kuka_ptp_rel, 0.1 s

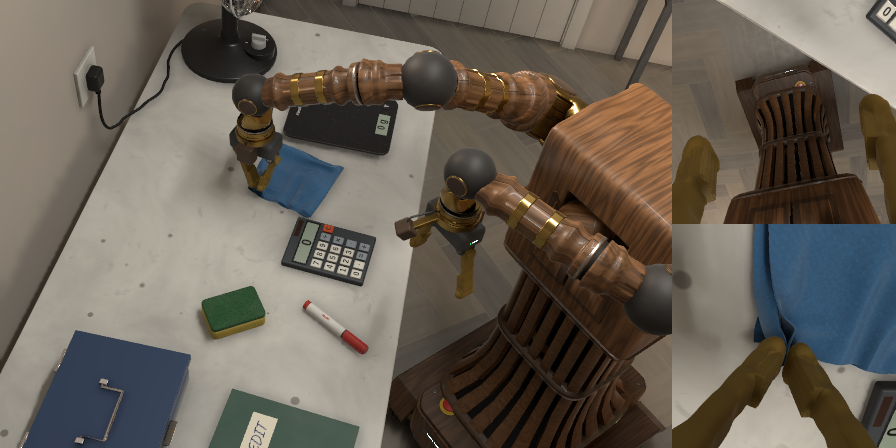R joints 123 3 -45 70 40 -70 102, 513 -462 777, -4 6 -100, -50 86 7, 1. L joints 120 1 86 75 119 95 -106, 426 -62 919, 0 0 -100, 0 -100 0, 100. Torso joints 166. Camera 1096 444 1965, -42 -48 -77, -82 56 10

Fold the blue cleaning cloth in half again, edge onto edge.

R: PTP_REL {A1 -0.43, A2 0.25, A3 0.12, A4 -0.41, A5 0.06, A6 0.13, A7 0.05}
R: GRIP(0.0)
